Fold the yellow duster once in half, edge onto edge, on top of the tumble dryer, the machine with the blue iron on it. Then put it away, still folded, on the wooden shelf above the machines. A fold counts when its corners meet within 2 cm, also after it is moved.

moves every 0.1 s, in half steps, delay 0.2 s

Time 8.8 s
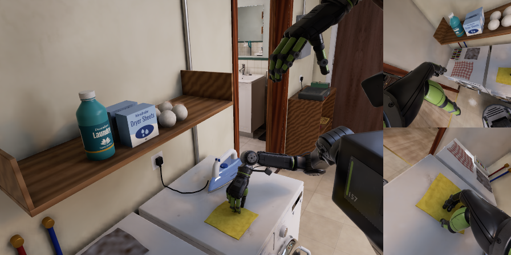C522 R538695484500600500435500424025t515526624i524567625m506567625r490540566l479539559e624659505 L557531397500600500599500512096t515512623i521394624m504394625r487393622l472396602e605529342

Rt500505500i500495500m500495500
hold
Rt500506500i500494500m500495500
Rt500505500i500494500m500495500
Rt500504500i500494500m500495500
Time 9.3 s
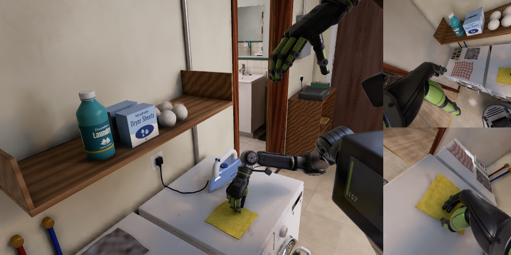C522 R538695484500600500435500424017t515530624i524562626m506562625r490540566l479539559e624659505 L557531397500600500599500512096t515512623i521394624m504394625r487393622l472396602e605529342

Rt500504500i500494500m500495500
Rt501505500i500494500m500495500
Rt501505500i500494500m500495500
Rt501505500i500494499m500495500
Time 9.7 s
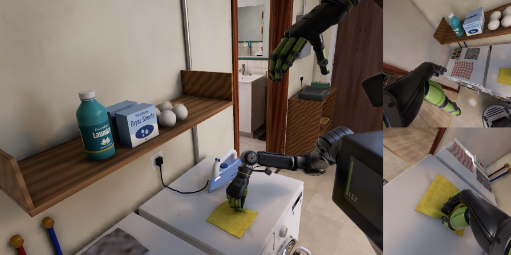C522 R538695484500600500435500424006t514535625i524555626m506557625r490540566l479539559e624659505 L557531397500600500599500512096t515512623i521394624m504394625r487393622l472396602e605529342

Rt500506500i500493499m500495500
R501506498t500505500m500495500
R501506498500500500500t500502499m500494499
Rt500507498i498497499m500498499
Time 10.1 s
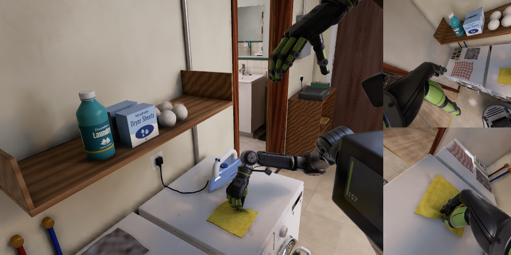C522 R538695484500600500435500424001t515536626i525551626m507553626r490540566l479539559e624659505 L557531397500600500599500512096t515512623i521394624m504394625r487393622l472396602e605529342

Rt501513496i497495498m499495497r500500499l500500499
Rt502519494i497493497m499493496r500500497l500500497
Rt502521493i497491496m499492495l501500497
Ri497491497r500500497
Rm499491496r500500497l501501498
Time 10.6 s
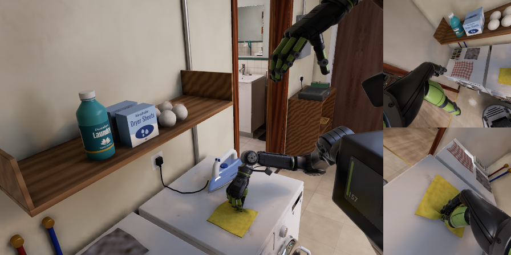C522 R538695484500600500435500424000t514536625i525551626m507552626r490540564l479539557e624660505 L557531397500600500599500512096t515512623i521394624m504394625r487393622l472396602e605529342

Rm499491496l500500498
Rr500500497l500500498
Rr500500497l500500498
R500504500501500498500l500501498
R497494495504498495500r500501497l500501498
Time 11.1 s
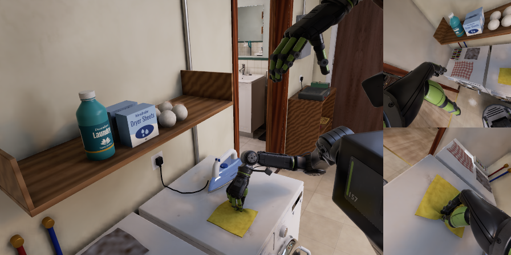C522 R538695484500600500435500424000t514536625i524550626m506552626r490540560l479540554e624660505 L557531397500600500599500512096t515512623i521394624m504394625r487393622l472396602e605529342

R492480488509496492500l500501498
R484464479515496489500
R479456469520496486500r499501499l500501499
R475458461523496482500
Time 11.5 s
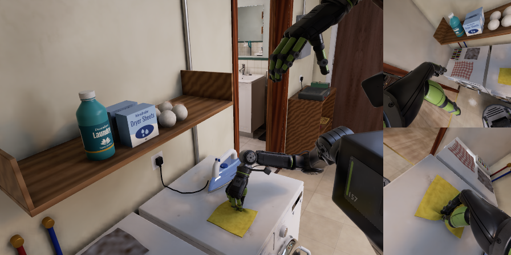C522 R537693483504600504437506423000t514536625i524550626m506552626r491541557l479541552e618657508 L557531397500600500599500512096t515512623i521394624m504394625r487393622l472396602e605529342

R472468458524498481500r499502499
R471480460524500481500
R470494461524502481500
R471506463524502481500
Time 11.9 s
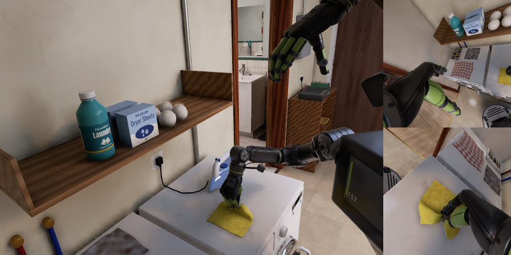C522 R531685476517596522441528424000t514536625i524550626m506552626r490542556l478542551e599650512 L557531396500600500599500512096t515512623i521394624m504394625r487393622l472396602e605529342

R473516461524500484500
R476524464523500485500
R479530469519500487500
R485526477513500490500
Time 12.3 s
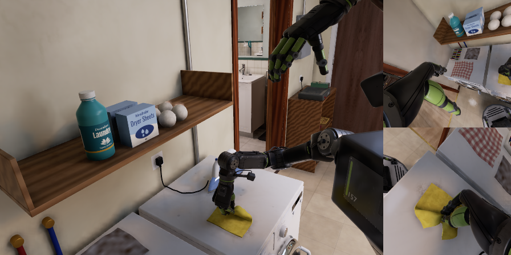C522 R526687469531587538446549432000t514536626i524550626m506551626r490542556l478542551e582652503 L557531397500600500599500512096t515512623i521394624m504394625r487393622l472396602e605529342

R492518485508498494500e477500483
R498508493505498497500
hold
hold
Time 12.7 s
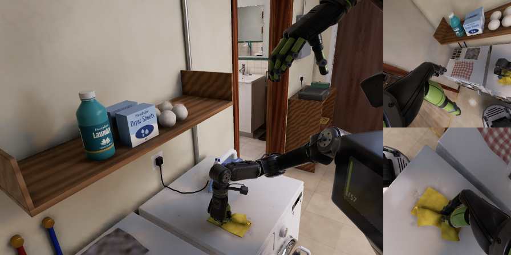C522 R523692465537581546450559436000t514536626i524550626m506551625r490542556l478542551e576653498 L557531396500600500599500512096t515512623i521394624m504394625r487393622l472396602e605529342

hold
hold
hold
R503500500
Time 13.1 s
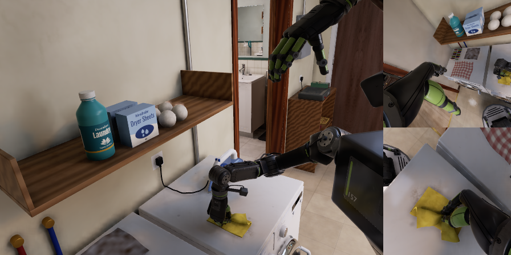C522 R523693465537581547450559437000t514536626i524550626m506551625r490542556l478542551e576653498 L557531397500600500599500512096t515512623i521394624m504394625r487393622l472396602e605529342

hold
hold
hold
hold
R503496497
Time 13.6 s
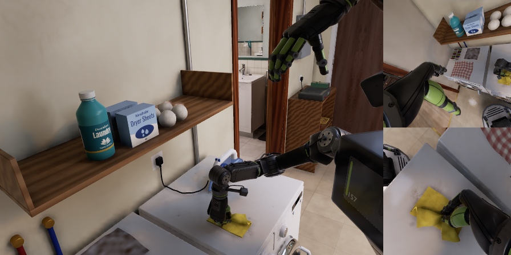C522 R523693466537581547450559437000t514536626i524550626m506551625r490542556l478542551e576653498 L557531397500600500599500512096t515512623i521394624m504394625r487393622l472396602e605529342

R501490496
R500482494e492488506
R498478490e486482507
R496480489e486484504
R496496489
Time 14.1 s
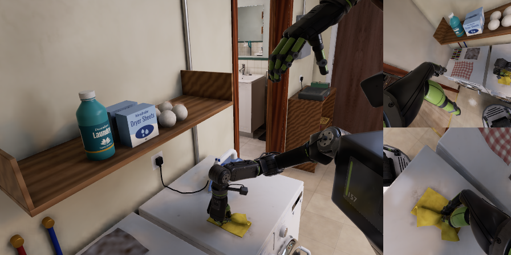C522 R522690464536581546450559437000t514536626i524550626m506551625r490542556l478542551e574651499 L557531397500600500599500512096t515512623i521394624m504394625r487393622l472396602e605529342

R495514490
R496518492
R500512494
hold
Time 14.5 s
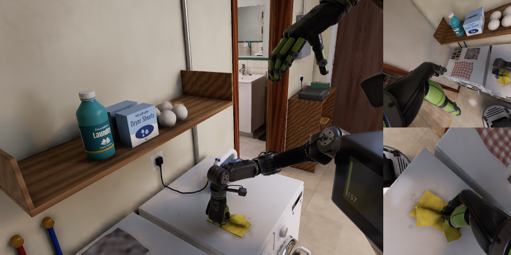C522 R521692463537581547450559437000t514536626i524550626m506551625r490542556l478542551e573651498 L557531397500600500599500512096t515512623i521394624m504394625r487393622l472396602e605529342

R501500498
hold
hold
hold
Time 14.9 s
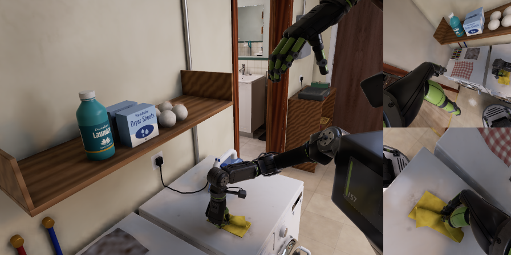C522 R521693463537581547450559437000t514536626i524550626m506551625r490542556l478542551e573651498 L557531397500600500599500512096t515512623i521394624m504394625r487393622l472396602e605529342

R504496498492500506500
R506494500484500513500t502514496i499498499m500498498r500500502l500499501
R506492502477500518500t502502498i500508501m500507500r500499503l501498505
R506492502473498519500t501493499i500515500m500513500r500498508
R504492501471498522500t501491499i500516500m500513500r500499505l501498507
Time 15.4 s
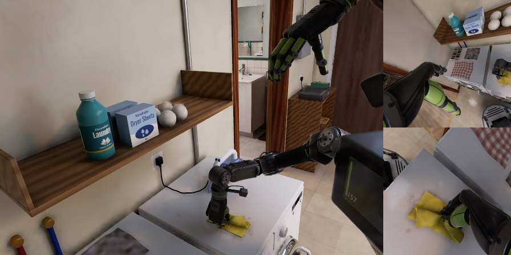C522 R521693462531586540447551432000t514536626i524550626m507552625r490542557l478541552e579651502 L557531397500600500599500512096t515512623i521394624m504394625r487393622l472396602e605529342

R503494497471498522500i500513499
R501494490469498521500t500496500i500506499m500503500r500500502l500499502
R500494482469500521500i500501500r500500502l500500501
R503494469473500519500r500500502
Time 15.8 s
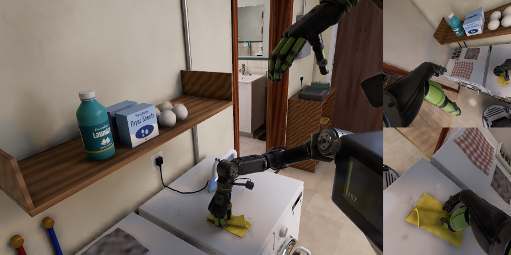C522 R521692462516597520441526423023t515528624i524566626m507566625r490541563l479539559e590651508 L557531397500600500599500512096t515512623i521394624m504394625r487393622l472396602e605529342

R503494456479500516500i500499500r500500502
R495490459485500511500
R485484474491500508500
R472480505
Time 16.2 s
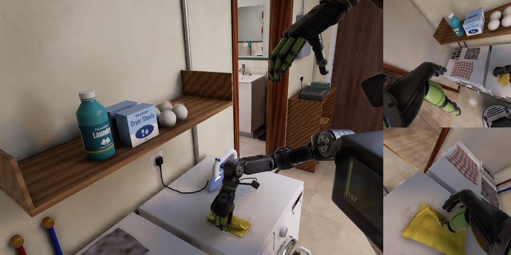C522 R520691454503600502439503421023t515528624i524566626m507566625r490541565l478539559e595654508 L557531397500600500599500512096t515512623i521394624m504394625r487393622l472396602e605529342

R463480534
R469480552
R482478561
R491478563
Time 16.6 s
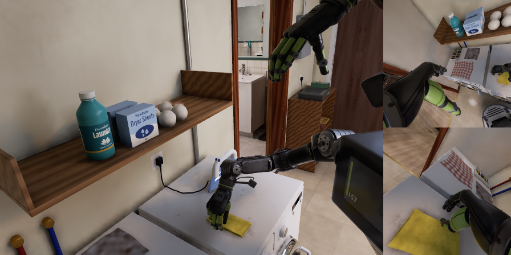C522 R513688457500600499439500421023t515528624i524565626m507566625r490541566l478539559e592652508 L557531397500600500599500512096t515512623i521394624m504394625r487393622l472396602e605529342

R497480563
R499482554
R499484541
R499490523
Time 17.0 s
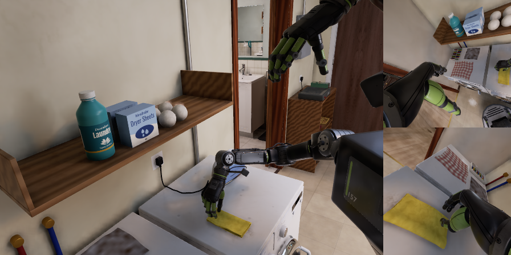C522 R511684471500600499439499421023t515528624i524565626m507566625r490541566l478539559e594647513 L557531397500600500599500512096t515512623i521394624m504394625r487393622l472396602e605529342

hold
hold
hold
hold
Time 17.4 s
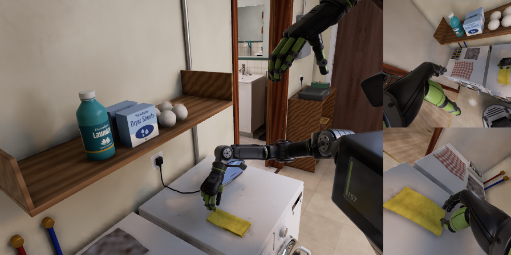C522 R511682475500600499439500421023t515528624i524565626m507566625r490541566l478539559e594645513 L557531397500600500599500512096t515512623i521394624m504394625r487393622l472396602e605529342

R503502500t500494500i500506500m500506500
R500524503t500489500i500511500m500511500
R499546507502500501500t500490500
R500552506
R500544503
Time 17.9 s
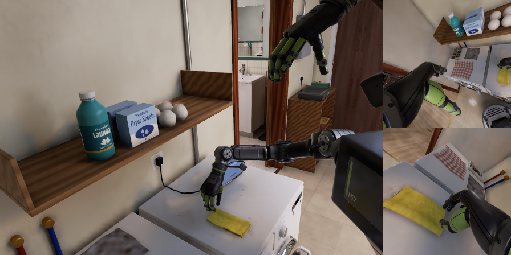C522 R511686476500600499439500421037t515521625i524573626m507573625r490541566l478539559e595647512 L557531397500600500599500512096t515512623i521394624m504394625r487393622l472396602e605529342

R500528500
R501512498
R504504498
hold
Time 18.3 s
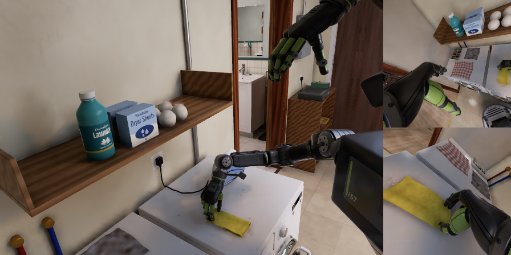C522 R510695477500600500439500421044t515517624i524576626m507576625r490541566l478539559e595650511 L557531397500600500599500512096t515512623i521394624m504394625r487393622l472396602e605529342

R501502498
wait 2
Rt501506500i500495500m500495500
hold
Ri500495500
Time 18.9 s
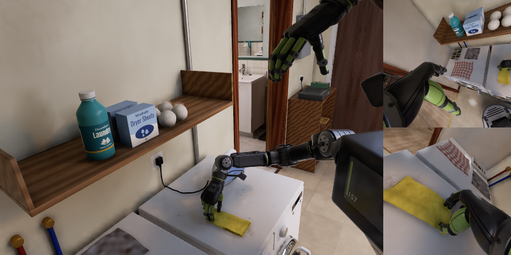C522 R510695477500600500439500421044t515517624i523576625m507576625r490541566l478539559e595650511 L557531397500600500599500512096t515512623i521394624m504394625r487393622l472396602e605529342

Rt500505500i500495500m500495500
Ri500495500
Rt500504500i500495500m500496500
Rt500505500i500494500m500496500
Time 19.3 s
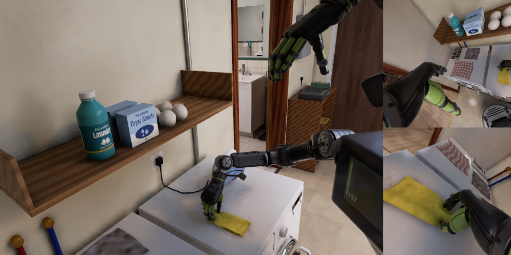C522 R510695477500600500439500421033t515522625i524570626m507570625r490541566l478539559e595650511 L557531397500600500599500512096t515512623i521394624m504394625r487393622l472396602e605529342

Rt500505500i500494500m500496501
Rt500505500i500494500m500496501
Rt500505500i500494500m500495500
Rt500505500i500494500m500494500
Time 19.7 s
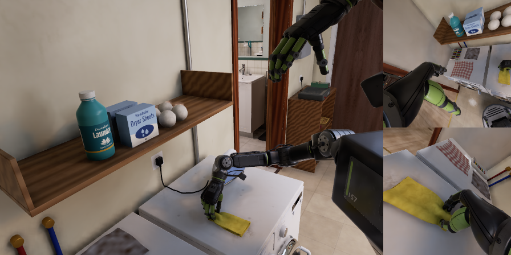C522 R510695477500600500439500421023t515527625i524564626m507565625r490541566l478539559e595650511 L557531397500600500599500512096t515512623i521394624m504394625r487393622l472396602e605529342

Rt500505500i500493500m500494500
Rt500506500i500493500m500495500
Rt500507499i500492499m500494499
Rt500508499i500492498m500494499
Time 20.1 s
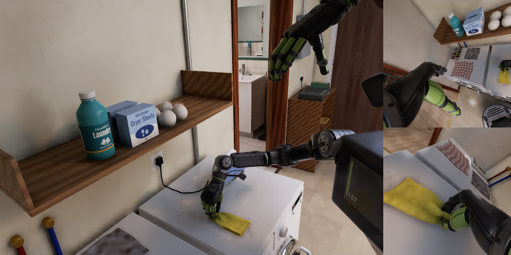C522 R510695477499600500439500421013t515530625i524557626m507559626r490541566l478539559e595650511 L557531397500600500599500512096t515512623i521394624m504394625r487393622l472396602e605529342

Rt500503499i500492498m499494499
Ri499497499m499494499
Rm499493499
hold
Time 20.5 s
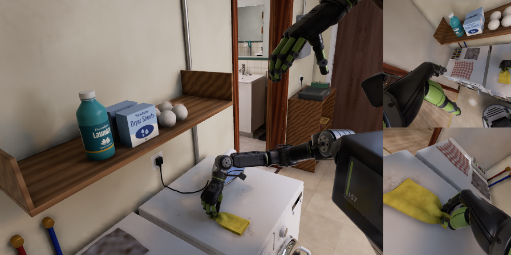C522 R510695477499600500439500421008t515531625i525552626m507555626r490541566l478539559e595650511 L557531397500600500599500512096t515512623i521394624m504394625r487393622l472396602e605529342

Rm500498499
Rt501510498i499495499m500497498r500500499
Rt501516496i498492498m500494497r500500497l501501498
Rt502519494i498491496m499492496
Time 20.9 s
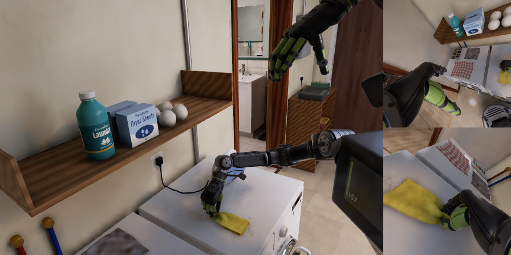C522 R510695477499600500439500421008t515530625i524553626m506553626r490541566l478539559e595650511 L557531397500600500599500512096t515512623i521394624m504394625r487393622l472396602e605529342

Rt501519494i497491496m499491496r500500497l501501497
Rt501519494r500500497
Rl500500498
Rr500500497l500500498
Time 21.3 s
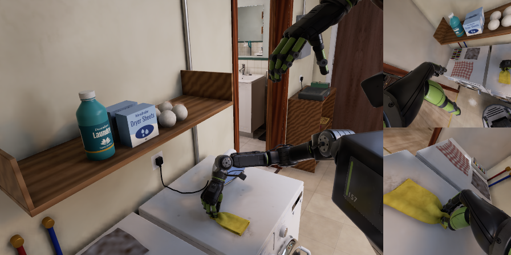C522 R510695477499600500439500421005t515532625i523552626m506553626r490541561l479540556e595650511 L557531397500600500599500512096t515512623i521394624m504394625r487393622l472396602e605529342

R504500498i498490497l500500498
R511486493r500501497l500501498
R517468489l500501498
R524446484r500501497l500501498
R530428480t502519494l500501498
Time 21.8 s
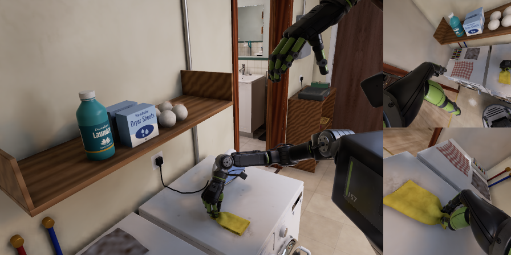C522 R512692476500600500439500421005t515532625i524550626m506552626r490541558l478541553e597648512 L557531397500600500599500512096t515512623i521394624m504394625r487393622l472396602e605529342

R534412479501504498500r500501498
R533404476500508497500
R531400479498512499500r500501499
R528402482500512500500
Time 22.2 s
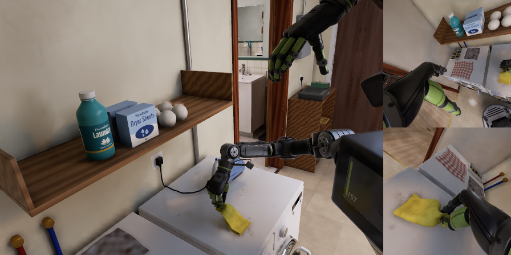C522 R518674472500600500437500423005t515532625i524550626m506552626r490542556l478542551e599641517 L557531397500600500599500512096t515512623i521394624m504394625r487393622l472396602e605529342

R523414485500512500500
R516432487501510498500
R509460492500506497500
hold
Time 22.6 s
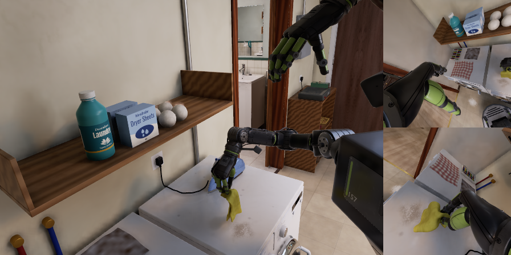C522 R522656468500600500430500429005t514532625i524550626m506552626r490543556l478542551e598633521 L557531397500600500599500512096t515512623i521394624m504394625r487393622l472396602e605529342

hold
R501498498
hold
hold
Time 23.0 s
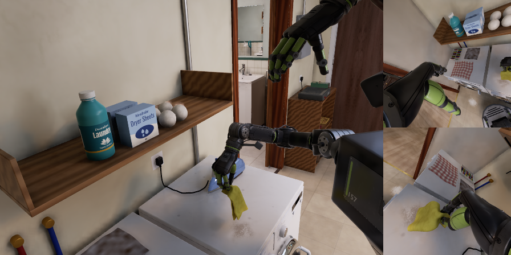C522 R522654468501600500429500429005t514532625i524550626m506552626r490543556l478542551e598632521 L557531397500600500599500512096t515512623i521394624m504394625r487393622l472396602e605529342

hold
hold
hold
hold
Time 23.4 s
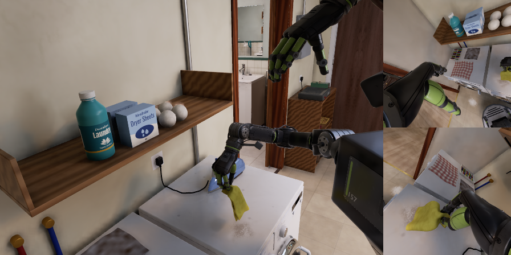C522 R522654468501600500429500429005t514532625i524550626m506552626r490543556l478542551e598632521 L557531397500600500599500512096t515512623i521394624m504394625r487393622l472396602e605529342

hold
hold
hold
hold
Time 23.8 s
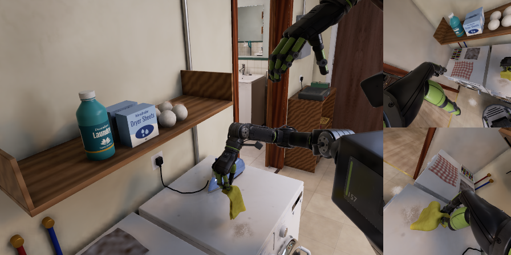C522 R522654468501600500429500429005t514532625i524550626m506552626r490543556l478542551e598632521 L557531397500600500599500512096t515512623i521394624m504394625r487393622l472396602e605529342

hold
hold
hold
hold
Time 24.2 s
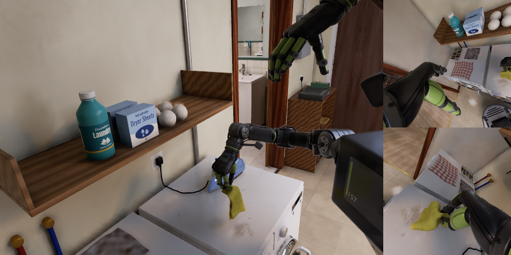C522 R522654468501600500429500429005t514532625i524550626m506552626r490543556l478542551e598632521 L557531397500600500599500512096t515512623i521394624m504394625r487393622l472396602e605529342

hold
hold
hold
hold
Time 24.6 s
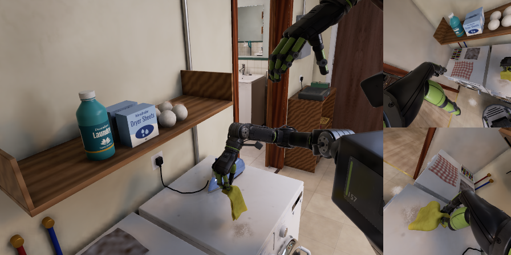C522 R522654468501600500429500429005t514532625i524550626m506552626r490543556l478542551e598632521 L557531397500600500599500512096t515512623i521394624m504394625r487393622l472396602e605529342

hold
hold
hold
hold
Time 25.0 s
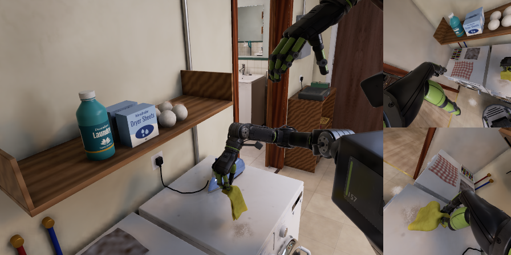C522 R522654468501600500429500429005t514532625i524550626m506552626r490543556l478542551e598632521 L557531397500600500599500512096t515512623i521394624m504394625r487393622l472396602e605529342

hold
hold
hold
hold
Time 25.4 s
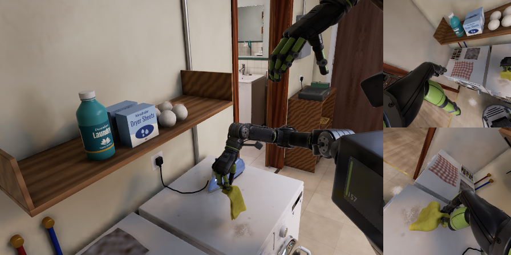C522 R522654468501600500429500429005t514532625i524550626m506552626r490543556l478542551e598632521 L557531397500600500599500512096t515512623i521394624m504394625r487393622l472396602e605529342

hold
hold
hold
hold
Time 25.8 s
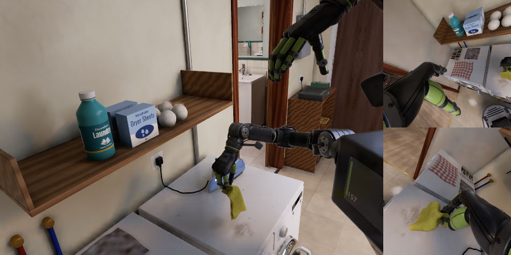C522 R522654468501600500429500429005t514532625i524550626m506552626r490543556l478542551e598632521 L557531397500600500599500512096t515512623i521394624m504394625r487393622l472396602e605529342

hold
hold
hold
hold
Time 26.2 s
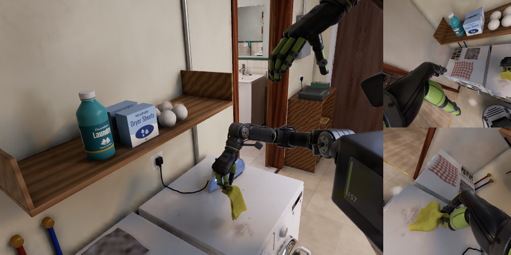C522 R522654468501600500429500429005t514532625i524550626m506552626r490543556l478542551e598632521 L557531397500600500599500512096t515512623i521394624m504394625r487393622l472396602e605529342

R501476498499506502500
R503450500497512503500
R504428501496518505500
R506416500493520505500
